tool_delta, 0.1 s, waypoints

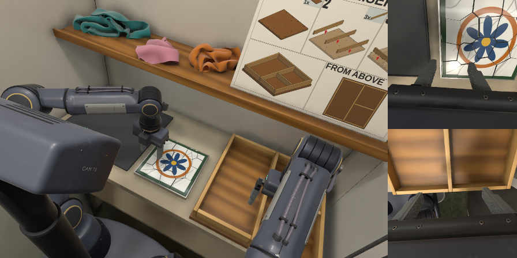R 274 544 278, 0 100 0, 91 0 -41, 110. L -76 639 519, 0 100 0, 88 0 -47, 58. Base. Camera 717, 8 70 71, 99 -12 0

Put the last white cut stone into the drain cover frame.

R500500500500500500500 L482527439500500498552 B500499500
